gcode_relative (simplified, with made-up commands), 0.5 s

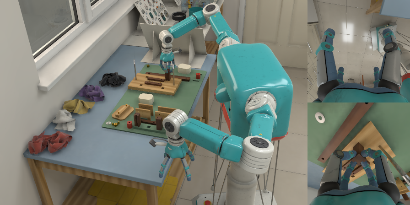R 350 -536 102, -1 1 -100, 37 93 1, 16, tips 0 -16 122, 16 0 122, 0 13 121, -13 0 121. L 383 398 219, 0 0 -100, 51 -86 0, 126, tips 0 73 123, 73 0 123, 0 -73 123, -73 0 123. Base. Camera 460 1419 1224, -1 -82 -57, -100 5 -6

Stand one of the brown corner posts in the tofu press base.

T1 G91 G1 X0.0 Y0.0 Z-0.6 A0.0 B0.0 C0.0 S22.6
T1 M100 (thumb) -1.0 -18.0 8.0
T1 M100 (index) 23.4 5.0 11.7
T1 M100 (middle) -5.0 10.2 2.4
T1 M100 (ring) -9.3 5.0 2.3
